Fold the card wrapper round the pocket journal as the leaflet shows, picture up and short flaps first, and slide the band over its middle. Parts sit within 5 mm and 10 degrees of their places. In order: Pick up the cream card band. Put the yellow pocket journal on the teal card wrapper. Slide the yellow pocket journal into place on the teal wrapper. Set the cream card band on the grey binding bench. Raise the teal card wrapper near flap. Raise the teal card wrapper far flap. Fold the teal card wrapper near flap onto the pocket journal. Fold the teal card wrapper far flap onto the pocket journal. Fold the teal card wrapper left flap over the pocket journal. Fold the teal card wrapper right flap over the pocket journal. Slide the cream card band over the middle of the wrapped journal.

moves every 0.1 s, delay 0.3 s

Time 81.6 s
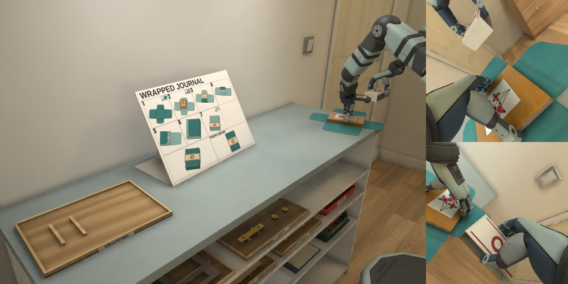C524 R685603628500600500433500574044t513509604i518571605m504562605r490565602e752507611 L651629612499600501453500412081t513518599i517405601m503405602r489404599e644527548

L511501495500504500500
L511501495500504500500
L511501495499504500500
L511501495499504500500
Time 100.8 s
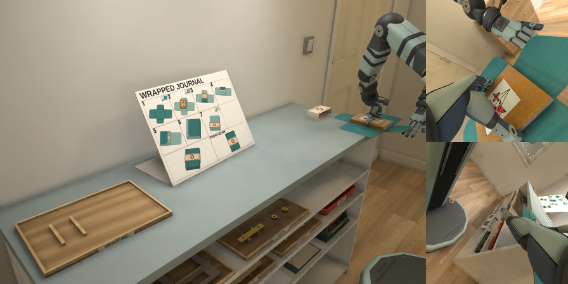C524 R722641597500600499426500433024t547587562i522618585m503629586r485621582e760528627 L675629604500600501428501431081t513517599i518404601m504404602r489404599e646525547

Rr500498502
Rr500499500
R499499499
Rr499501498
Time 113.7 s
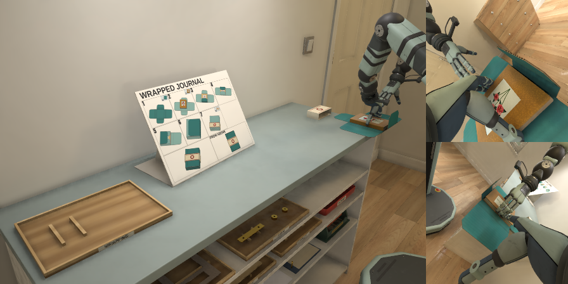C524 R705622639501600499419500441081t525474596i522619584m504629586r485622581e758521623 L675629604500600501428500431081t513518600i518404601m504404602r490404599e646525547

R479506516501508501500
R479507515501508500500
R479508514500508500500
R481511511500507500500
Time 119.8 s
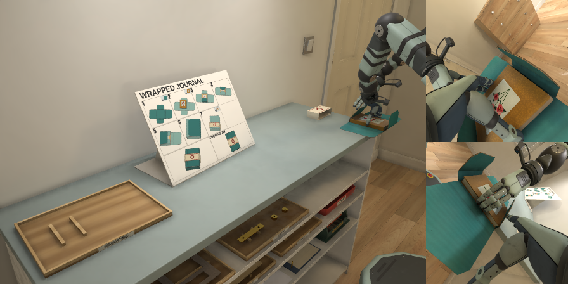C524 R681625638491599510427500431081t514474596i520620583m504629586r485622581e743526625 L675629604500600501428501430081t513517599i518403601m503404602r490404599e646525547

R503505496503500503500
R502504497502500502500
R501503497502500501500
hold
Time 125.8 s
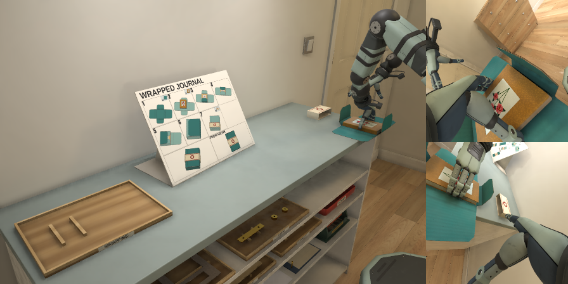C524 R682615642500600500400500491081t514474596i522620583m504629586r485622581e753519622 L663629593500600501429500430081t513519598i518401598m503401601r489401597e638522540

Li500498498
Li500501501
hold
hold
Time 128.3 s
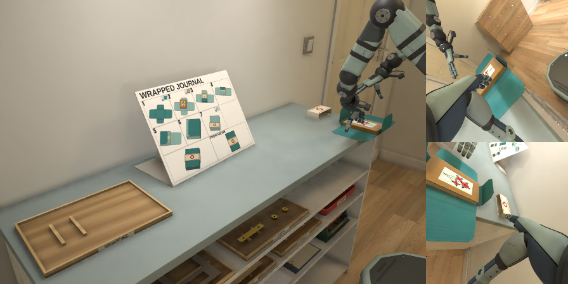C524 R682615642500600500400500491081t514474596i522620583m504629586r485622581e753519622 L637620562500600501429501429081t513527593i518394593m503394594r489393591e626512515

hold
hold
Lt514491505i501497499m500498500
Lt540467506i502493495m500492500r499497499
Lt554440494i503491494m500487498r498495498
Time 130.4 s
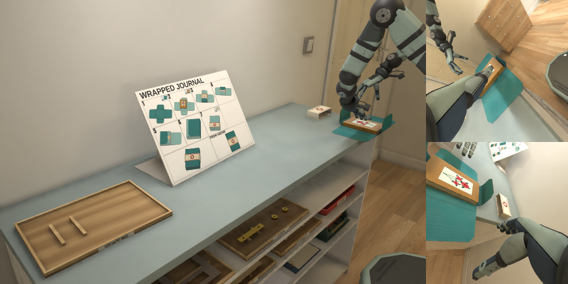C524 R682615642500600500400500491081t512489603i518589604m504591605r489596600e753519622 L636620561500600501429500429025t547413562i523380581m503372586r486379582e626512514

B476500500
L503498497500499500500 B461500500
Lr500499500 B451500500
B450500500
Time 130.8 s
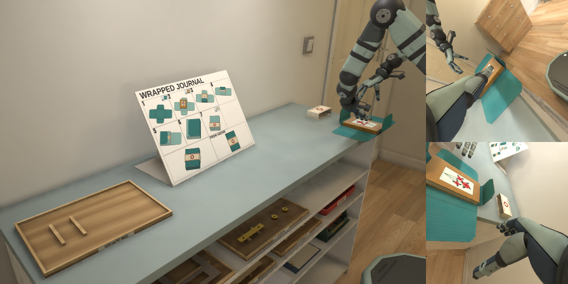C524 R683615641501600500400501491081t512489603i518589604m504590605r489590602e754519621 L637621560500600500429500429025t547413562i523380581m503372586r486379582e626512513

B457500500
Lr500500499 B470500500
Lr500499498 B488500500
Lr500500499
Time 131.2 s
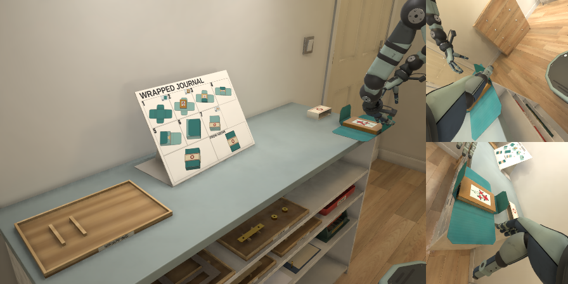C524 R698614624500600501400500491081t512489603i518589604m504590605r489590602e768519607 L653619544500600501430500429025t547413562i523380581m503372586r485378582e639511499

Lr500500501
hold
hold
Lr499500500
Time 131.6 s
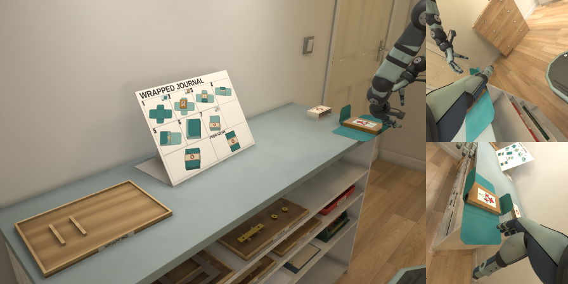C524 R700615622500600500400500491081t512489603i518589604m504590605r489590602e772520601 L655621541500600500430500429025t547413562i523380581m503372586r485378581e644512494

Lr500501500
hold
L499501500
hold
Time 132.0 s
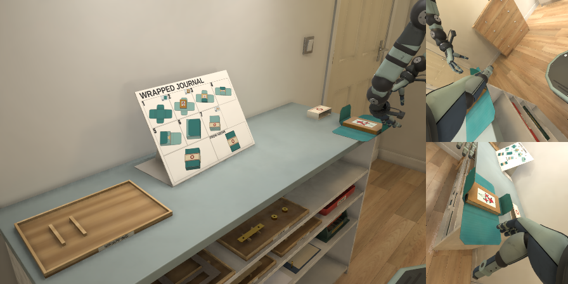C524 R701614621500600500400500491081t512489603i518589604m504590605r489590602e772519601 L655620541500600501430500429025t547413562i523380581m503372586r485378582e644512493

Rt500505501i500498500m500498500r500498500 L501499499r500499500
R500499499500501500500i500496501m500495500r500495500 L502499499
R498499500500503500500t500512503i499496502m500497501 L502500500
R494500501500505500500t500501500i500502499m500499500r500499500 L503501502r500500499
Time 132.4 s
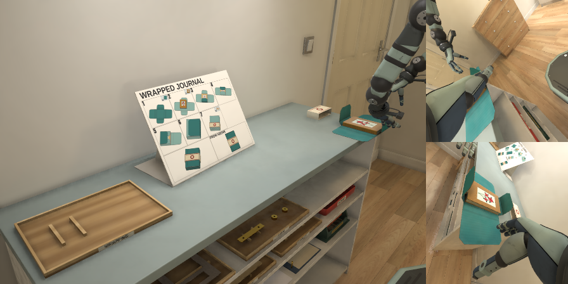C524 R700615622500600500400500491081t512490603i518588605m504590605r489590602e772519601 L655621541500600500430500429025t547413562i523380581m503372586r485379582e644512494

R491500502500508500500i500502499m500498500r500499500 L504501504
R488500502500510500500 L506502505r500499498
R487500502501511500500 L506502505r500499499
R487500502501511500500t500499500 L506502505r500498498
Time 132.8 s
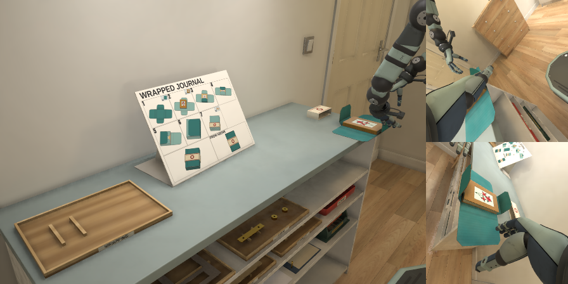C524 R698615622500600500400500498077t512496605i518585605m504586605r489586602e770519601 L656621542500600500430500429025t547413562i523380581m503372586r485379583e644512495

R487500502500512500500 L506502505
R487499502500512501500 L506502504500501500500r500498498
R487500503500511500500 L506501504
R487500503500511500500 L507501505
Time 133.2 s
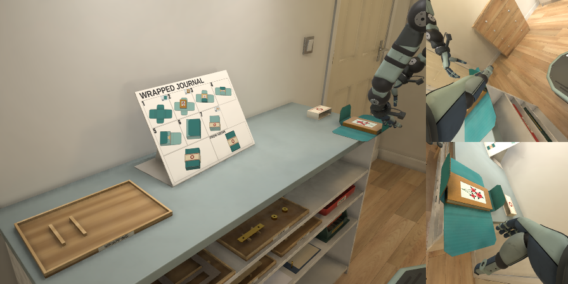C524 R693615624500600500401500513078t512494604i518585605m504584605r489585602e766519601 L658622545500600500430500429025t547413562i523380581m503372586r485378582e645513497

R487500503500511500500 L507501505
R487500502501512500500 L506501505
R487500502501512500500 L506501505
R487500502500511501500 L507501505
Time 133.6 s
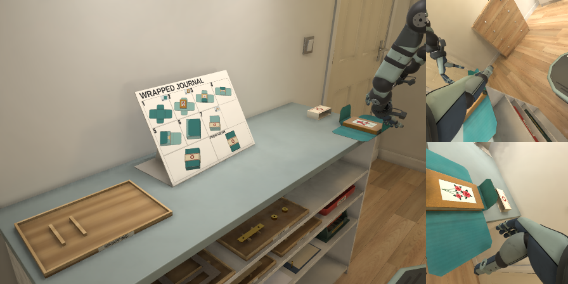C524 R686615625500600500405500531078t512494604i518585605m504584605r489585602e759519600 L661623547500600500429500429025t547413562i523380581m503372586r485378581e646514500

R487500502500511501500 L507502505
R487500502500512500500 L506502505
R487500502500512500500 L505501505
R487500501500511500500 L502500506
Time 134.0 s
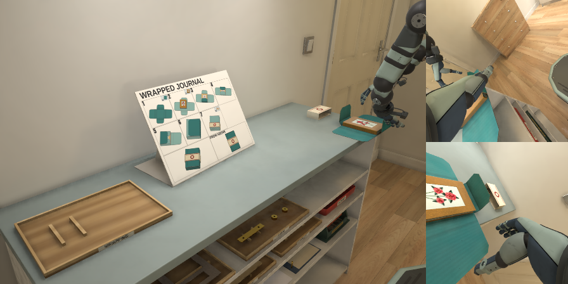C524 R681616626500600500411500545078t512494604i518585605m504584605r489585602e754519599 L663623550500600500429500429025t547413562i523380581m503372586r485378581e647514502

R487500501501510500500 L499499506499500499500
R487501497501508500500 L496499505
R488501494500506500500 L494499505499500499500
R490501491500505500500 L494499505498500498500
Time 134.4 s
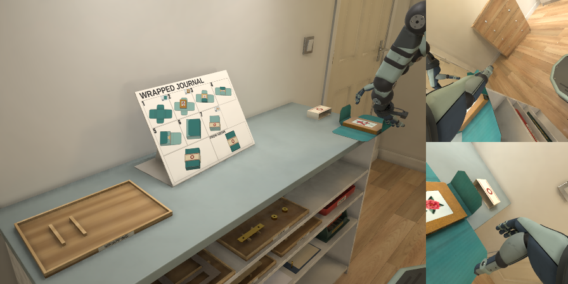C524 R675616628500600500420500560078t512494604i518585605m504584605r489585602e747520597 L665624552500600500429500429025t547413562i523380581m503372586r485378581e647515504

R490500490500504500500 L494499505498500498500
R490500490500504500500 L494501505497500497500
R489500491500504500500 L494502506496500496500r499499499
R490501490500503500500 L494503506496500496500r499500500
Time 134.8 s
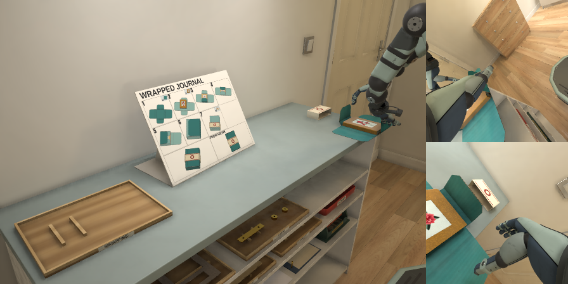C524 R670617625500600500426500567078t512494604i518585605m504584605r489585602e740521594 L662624555503600497429500430025t547413562i523380581m503372586r486378581e647516505

R491501490 L495503505496500496500
R491500489 L495504505496500496500
R491500489 L496504506495500496500
R491500489 L495505506495500495500r499501500
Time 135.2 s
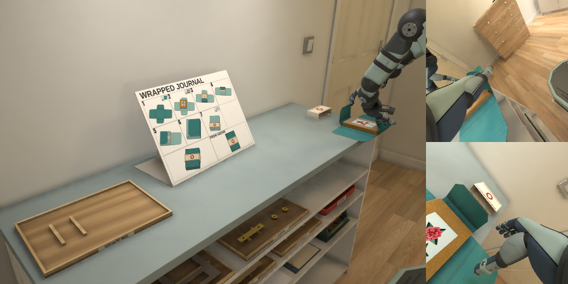C524 R665617621500600500429500571078t512494604i518585605m504584605r489585602e735522591 L659625557508599492429500430025t547413562i523380581m503372586r485377581e644520506

R491500490 L495505505495500495500
R491500491 L496505504495499496500r499500499
R492499492 L497504503496499496500r500502501
R495499494 L498503502497500497500
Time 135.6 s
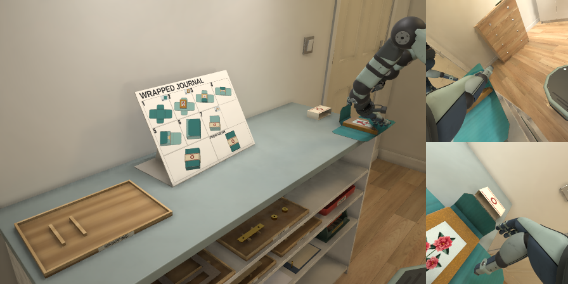C524 R661618617500600500429500571078t512494604i518585605m504584605r489585602e731522589 L657627560515598485429500430025t547413562i523380581m503372586r485377581e641526508

R498499496 Lr499500500
L500500500499500500500r499499499
hold
Lr498500501
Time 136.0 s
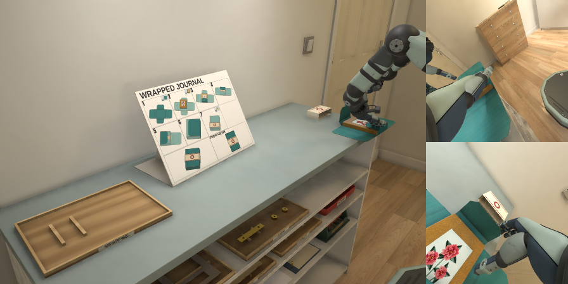C524 R658618614500600500429500571078t512494604i518585605m504584605r489585602e728523587 L656628561521596480429501430025t547413562i523380581m503372586r486378580e639531510

Lr498501502
hold
Lr499504505
L502500500
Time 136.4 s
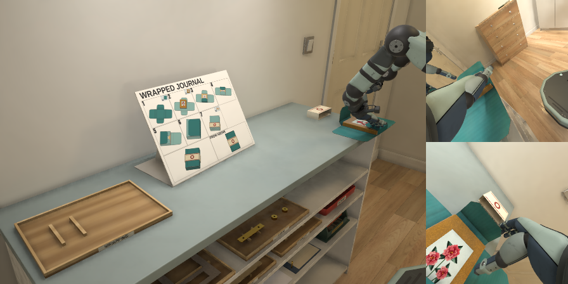C524 R658618614500600500429500571078t512494604i518585605m504584605r489585602e728523586 L656628561521596480429500430025t547413562i523380581m503372586r485376579e639531510

Lr500504504
R502499500 Lr500503503
hold
hold
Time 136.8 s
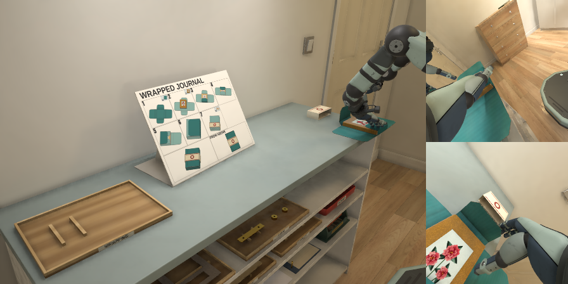C524 R658618614500600500429500571078t512494604i518585605m504584605r489585602e728523586 L656628561521596480429500430025t547413562i523380581m503372586r485379582e639531510

hold
R501500499
R502500498
R503500496
R504500494501501500500 Lr501501502
R505500493
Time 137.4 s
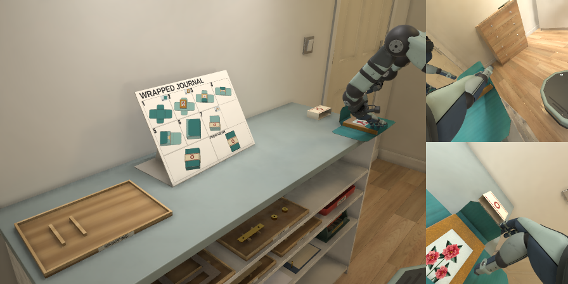C524 R658618614500600500429500571078t512494604i518585605m504584605r489585602e729523587 L656628561521596480429500429025t547413562i523380581m503372586r485379583e639531510

R506500493 Lr501501501
R507501493 Lr501504504
R507501493 Lr500501501
R507500493 Lr500500499
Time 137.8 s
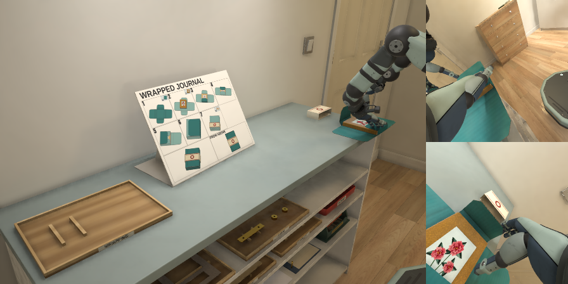C524 R660618612500600501430500571078t512494604i518585605m504584605r489585602e729522586 L656628561521596480429500429025t547413562i523380581m503372586r485378583e639531510

R507500493
R506501494 Lr500499498
R506502494 Lr499499498
R507503494e501503504 Lr499500497
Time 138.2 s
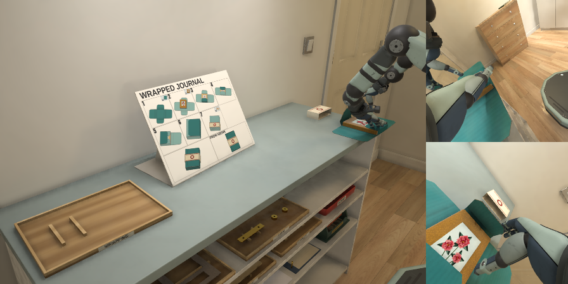C524 R663619609500600501430500571078t512494604i518585605m504585605r489585602e730520585 L656628561521596480429501429025t547413562i523380581m503372586r486380584e639531510

R507503493m499500500 Lr499500497
R506504494
R505504495 Lr500499497
R506505494 Lr499500500
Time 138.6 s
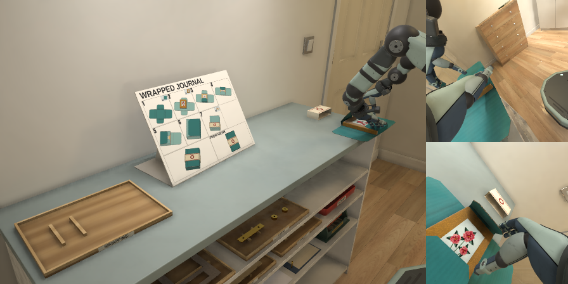C524 R665620606500600500430500571078t512494604i518585605m504585605r489585602e730520586 L656629561521596480429500429025t547413562i523380581m503372586r485379582e639531510

R507505494 Lr500500501
R506505494 Lm500501501r500501502
R506506495 Lm501500500r500501502
R505506495m501500500
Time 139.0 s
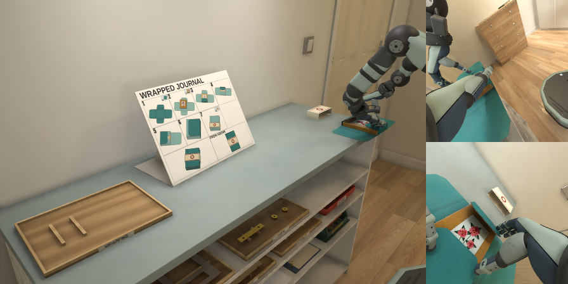C524 R667622604500600501430499571078t512494604i518585605m503585605r489585602e730520586 L656629561521596480429500429025t547413562i523380581m503371586r485378579e639531510

R504506496 Lm500499500r499501502
R503504497
R503502498m500498500 Lr499499500
Rm500497500 Lm500500499r500500501
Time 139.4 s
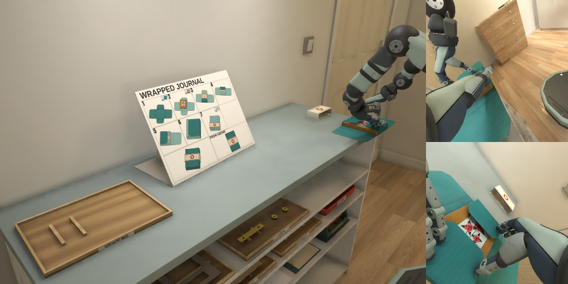C524 R669624602500600501430499571079t512494604i518585605m503586605r489585602e730521586 L656628561521596480429500429025t547413562i523380581m504371586r485378581e639531510

Rm500496501 Lr500501502
Lm500499498r500501502
Lm500499499
R501501499m500496501 L501499499r500501501
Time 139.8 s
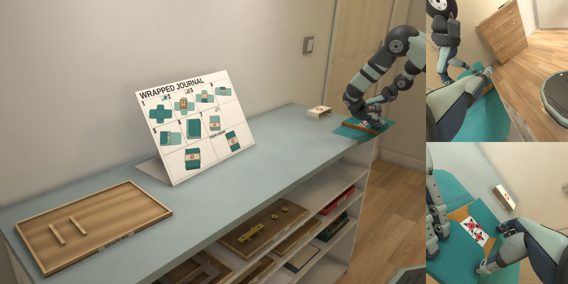C524 R669625602500600501430499571079t512494604i518585605m504586605r489585602e730521586 L656629561521596480429500429025t547413562i523380581m504371586r485378581e639531510

L501497498501499501500m500498497r500503503
L501495497501499502500m500498497
Rm500496501 L500491494503498503500r500500499
L499488491504497505500m500498498r500498497
L498490486504493506500
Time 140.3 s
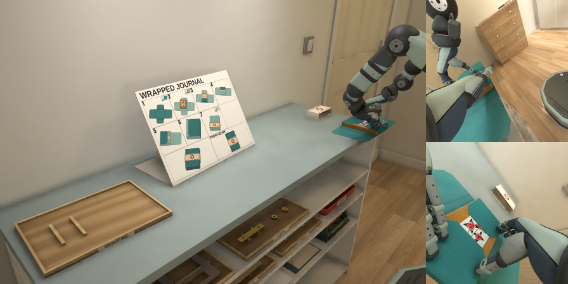C524 R669625602500600501430499571079t512494604i518585605m503586605r489585602e729521586 L656628561520596480430500429025t547413562i523380581m504371586r485379583e639531509

Rm500496500 L499495483504490506500
L500499481504487506500m500499499
L502501481504486506500
L502501480503486506500
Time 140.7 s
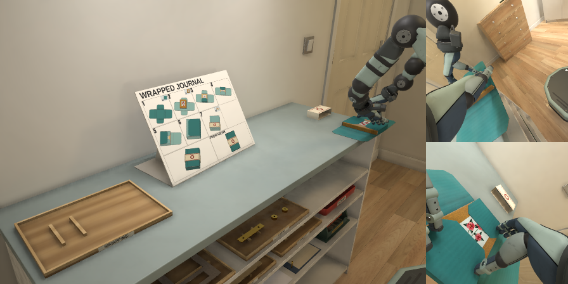C524 R669625602500600501430499571079t512494604i518585605m503585605r489585602e729521586 L655624557515598486434499425025t547413562i523380581m504370585r485379582e641523505

Rt501500500 L501501480503486506500
L501501481503486505500
L502502480503486505500
Rm500497501 L503505482502486505500
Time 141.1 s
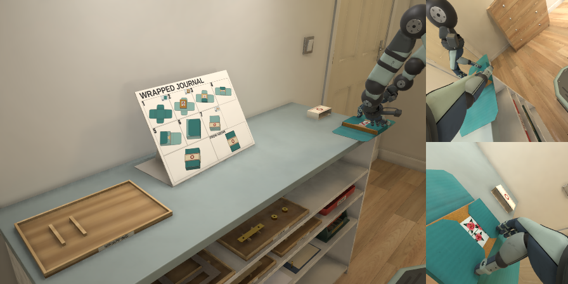C524 R669625602500600501430499571078t512494604i518585605m503584605r489585602e729521586 L655625549507600495453499412026t547413562i523380581m504369584r485379582e642515497

L505507484501486504500
L507510487500485502500
L509512489499485501500
L509513490498485500500
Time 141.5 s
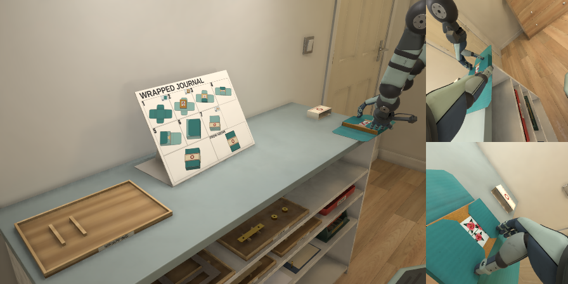C524 R669625602500600501430499571078t513494604i518585605m503584605r489585602e729521586 L655626541501600499472499404026t547413562i523380581m504369584r485378582e642514494

L509513490498485500500
Rm500498500 L509515493499485500500
L508517496501486500500
L507519498502487501500
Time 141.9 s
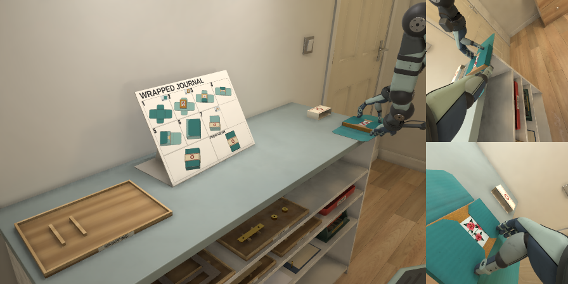C524 R669625602500600501430499571078t513494604i518585605m503584605r489585602e729521586 L658631536500600498492498400026t547413562i523380581m504369584r485378582e641516497

Rt501501500 L506519501502487501500
L503514505501489500500
L501508509501491500500
Rm500499501 L499504508501493501500
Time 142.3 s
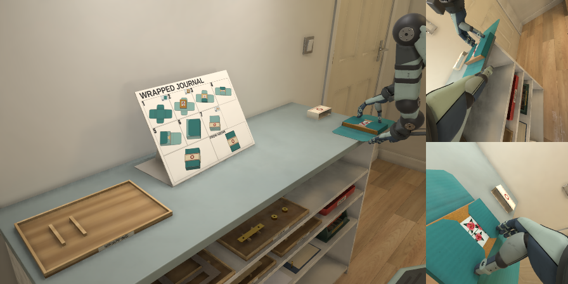C524 R669625602500600501430499571078t513494604i518585605m503584605r489585602e729521586 L661638535500600499513499401026t547413562i523380581m504369584r485378581e639525504

L499501505500495501500
Rm500499501 L499499502500498500500
hold
hold
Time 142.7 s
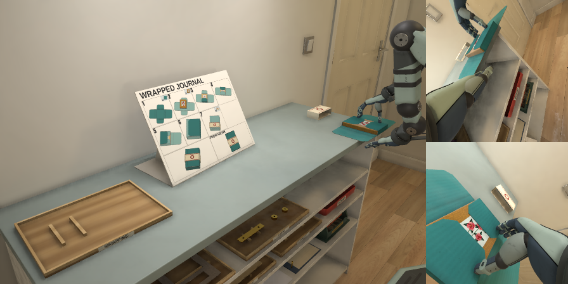C524 R669625602500600501430499571078t513494604i518585605m503584605r489585602e729521586 L662643538500600500527500404026t547413562i523380581m504369584r485378581e644528514

Rt500501500
Rt500502500
Rt500503501m500499500 L501500500e490503491
Rt500504501 Le478507480
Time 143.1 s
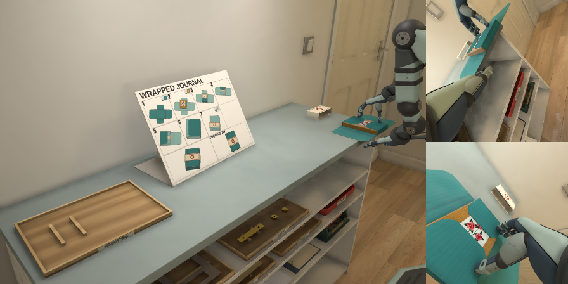C524 R669625602500600501430499571078t513494604i518585605m503584606r489585602e729521586 L661643538500600500529500404026t547413562i523380581m504369584r485378581e646528515

Le473510475
Le475512475
Le476514474
Le478516475
